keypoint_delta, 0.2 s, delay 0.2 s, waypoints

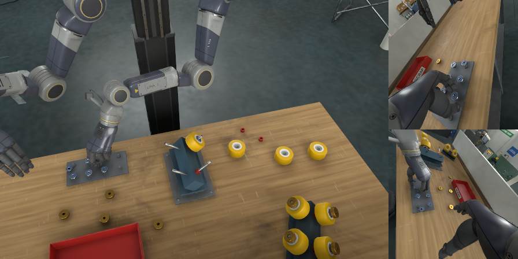R -515 717 506, 0 100 0, 86 0 -51, 96, tips 15 -12 123, 21 106 124, 4 106 125, -13 107 122, -28 104 102. L -311 845 603, -1 100 0, 51 1 86, 30, tips 15 -26 124, 23 -70 125, 6 -71 125, -10 -40 65, -21 -39 59. Base. Camera 870, 0 76 65, 100 0 0

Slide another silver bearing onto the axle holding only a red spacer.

R501500500 L499500499499500498505500506t500497500i500504500m500504500r500501501l500500500 B500500500
